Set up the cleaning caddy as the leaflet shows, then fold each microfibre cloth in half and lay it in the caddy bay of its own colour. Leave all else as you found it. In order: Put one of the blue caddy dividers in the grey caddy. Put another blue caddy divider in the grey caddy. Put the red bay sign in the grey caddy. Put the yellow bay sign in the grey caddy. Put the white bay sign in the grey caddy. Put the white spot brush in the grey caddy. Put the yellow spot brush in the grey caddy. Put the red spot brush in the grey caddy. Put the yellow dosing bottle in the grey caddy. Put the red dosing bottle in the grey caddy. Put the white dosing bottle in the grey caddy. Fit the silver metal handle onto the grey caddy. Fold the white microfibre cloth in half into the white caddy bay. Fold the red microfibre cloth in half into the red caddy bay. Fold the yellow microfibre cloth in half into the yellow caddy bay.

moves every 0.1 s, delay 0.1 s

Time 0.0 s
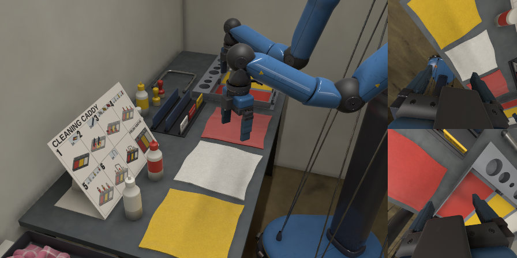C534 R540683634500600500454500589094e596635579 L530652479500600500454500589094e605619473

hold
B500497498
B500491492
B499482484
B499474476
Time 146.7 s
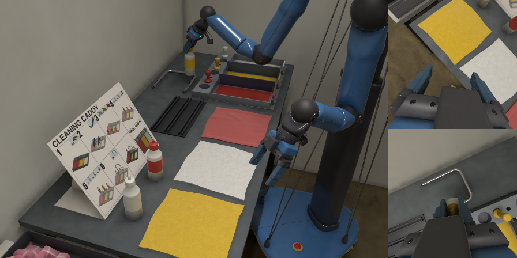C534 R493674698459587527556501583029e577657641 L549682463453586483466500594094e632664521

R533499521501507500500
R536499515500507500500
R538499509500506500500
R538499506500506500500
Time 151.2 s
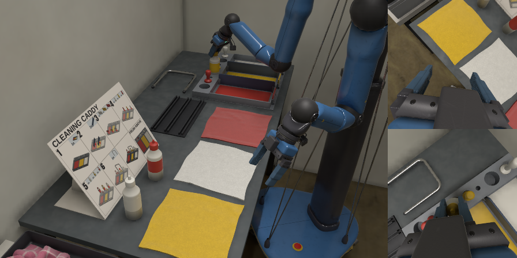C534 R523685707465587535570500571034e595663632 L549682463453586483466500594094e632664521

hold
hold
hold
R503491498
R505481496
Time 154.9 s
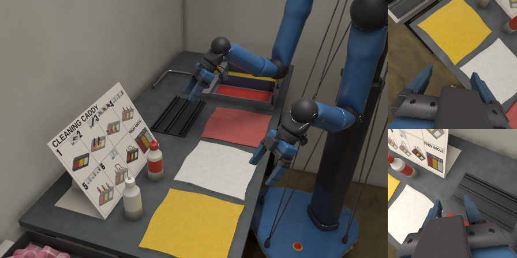C534 R492675568447583480464500593055e587662612 L549682463453586483466500594094e632664521

R492501477499495500500
R496501485500496500500
R498500492
hold
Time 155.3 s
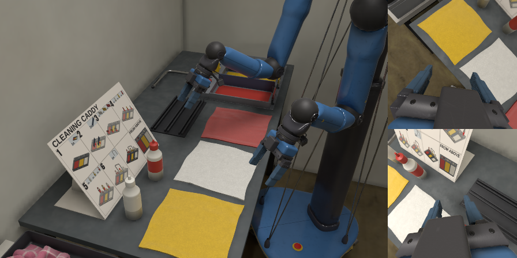C534 R488675558449582475456500590055e582660608 L549682463453586483466500594094e632664521

hold
hold
hold
B500501500
B504507500
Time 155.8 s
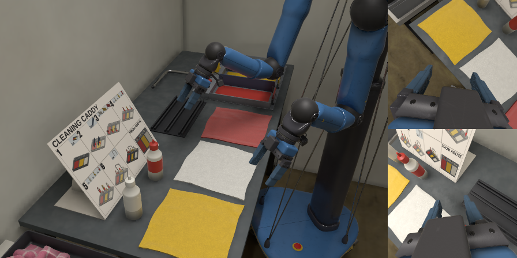C534 R488675557449582475455500590055e582660608 L549682463453586483466500594094e632664521

B511517500
B518529500
B523539501
B527546501
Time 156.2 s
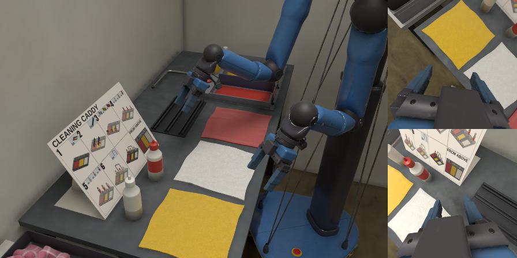C534 R485675548449582474455500589055e579660600 L546681454453586482466500594094e629664513

B529550500
B529550500
B528547501
B524540501
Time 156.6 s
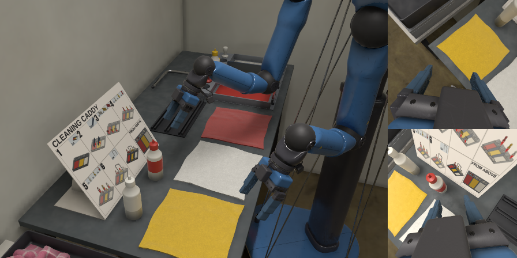C534 R476675522449582475455500589055e571660577 L538682428453587483466500594094e621664489

B519532500
B512521500
B506509500
hold
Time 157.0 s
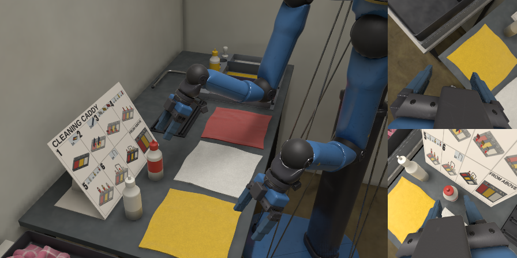C534 R471676508449582475455499589055e565660561 L533682414453587483466499594094e616664473

hold
R501499503
hold
R499500497500500500500
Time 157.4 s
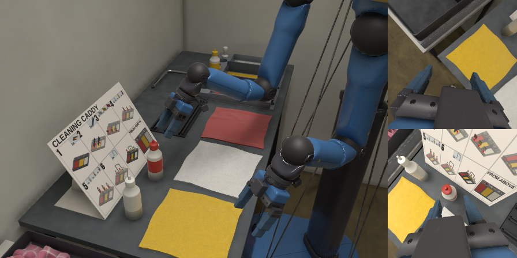C534 R472675510449582474455500589055e565660560 L533681416453586483466500594094e616664473

hold
R501500500
hold
hold
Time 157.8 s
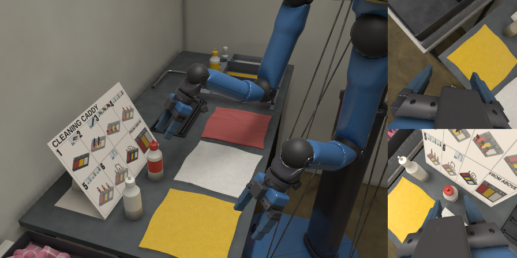C534 R472675509449582474455500589055e565660560 L533682415453586483466500594094e616664473

hold
hold
hold
hold
